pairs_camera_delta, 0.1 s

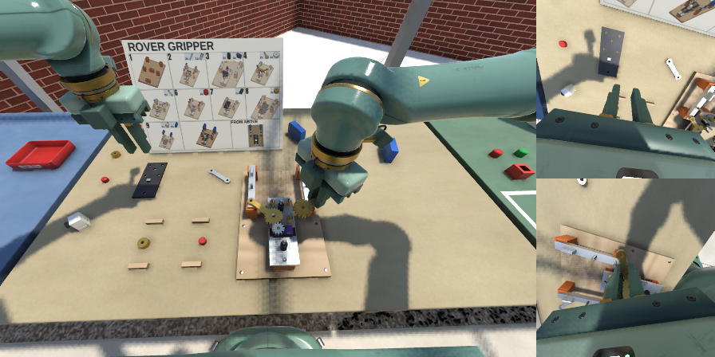R 99 40 390, 1 62 78, 53 66 -53, 11. L -280 -69 414, 0 63 78, 100 -3 2, 21. Base. Camera 432, 0 -62 -78

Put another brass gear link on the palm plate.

R: position x=-23 y=-2 z=+0 rotation rx=+0.0 ry=-6.0 rz=-6.6 grip=-11 | L: position x=+0 y=+0 z=+0 rotation rx=+0.0 ry=+0.0 rz=+0.0 | base forward=+0 left=+0 turn_left=+0.0
